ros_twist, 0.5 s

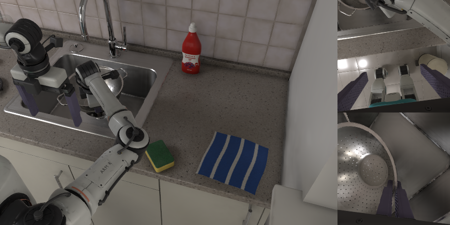R 618 -23 892, 27 19 -94, -78 -54 -33, 7. L 369 -58 1116, 0 0 -100, 0 -100 0, 128. Camera -109 -549 1760, 65 21 -73, 30 -95 -1

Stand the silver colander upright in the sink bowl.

right_twist: {linear: {x: 0.000, y: 0.001, z: -0.098}, angular: {x: -0.01, y: 0.01, z: 0.01}}
right_gripper: {position: 0.000}
left_twist: {linear: {x: 0.000, y: 0.000, z: 0.000}, angular: {x: 0.00, y: 0.00, z: 0.00}}
left_gripper: {position: 0.128}
